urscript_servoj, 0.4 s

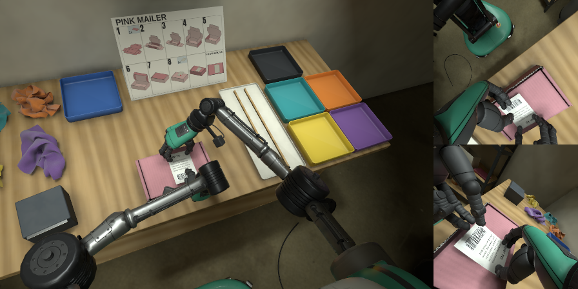R joints 71 8 -54 40 86 -77 -73, 601 -24 876, 0 0 -100, -4 100 0, 44, tips 15 17 124, 24 76 125, 6 76 125, -10 40 66, -21 39 60. L joints 78 16 -86 97 55 -88 -97, 501 -28 913, 83 3 -56, 55 2 83, 14, tips 15 -32 124, 23 -62 125, 6 -61 125, -10 -40 66, -21 -39 59. Torso joints 273. Base. Camera 185 103 1654, 45 -29 -84, -35 -93 13
servoj([1.2456, 0.1472, -0.9486, 0.6978, 1.5053, -1.3505, -1.2673]) # right
rq_move(138) # right
set_thumb([0.015, 0.017, 0.124]) # right
set_index([0.024, 0.076, 0.125]) # right
set_middle([0.006, 0.076, 0.125]) # right
set_ring([-0.010, 0.040, 0.066]) # right
set_little([-0.021, 0.039, 0.060]) # right
servoj([1.3696, 0.2777, -1.5014, 1.6918, 0.9536, -1.5439, -1.6998]) # left
rq_move(218) # left
set_thumb([0.015, -0.032, 0.124]) # left
set_index([0.023, -0.062, 0.125]) # left
set_middle([0.006, -0.061, 0.125]) # left
set_ring([-0.010, -0.040, 0.066]) # left
set_little([-0.021, -0.039, 0.059]) # left
set_torso([0.273])
set_base([0.000, 0.000, 0.0000])

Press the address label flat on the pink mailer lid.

servoj([1.2471, 0.1429, -0.9507, 0.6890, 1.5036, -1.3509, -1.2691]) # right
rq_move(134) # right
set_middle([0.006, 0.079, 0.126]) # right
servoj([1.3780, 0.2849, -1.4912, 1.7519, 0.9641, -1.5846, -1.6608]) # left
set_middle([0.007, -0.062, 0.125]) # left
set_ring([-0.010, -0.040, 0.065]) # left
set_little([-0.021, -0.040, 0.059]) # left
set_base([0.000, 0.000, 0.0001])
